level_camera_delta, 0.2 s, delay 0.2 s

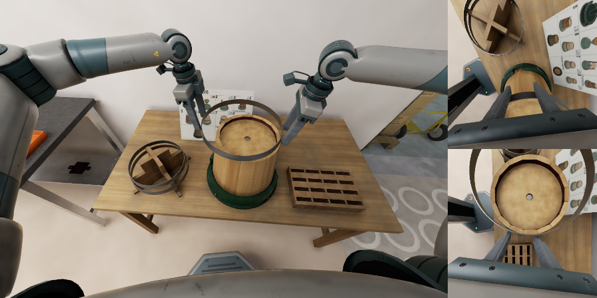R 218 435 408, -16 99 3, 23 1 97, 62. L -90 438 483, 15 99 -3, 24 -1 97, 61. Base. Head -5 52. Camera 787, 0 79 62, 100 0 0

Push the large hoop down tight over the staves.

R524511510502494504499 L540511488499493495499 B500500500
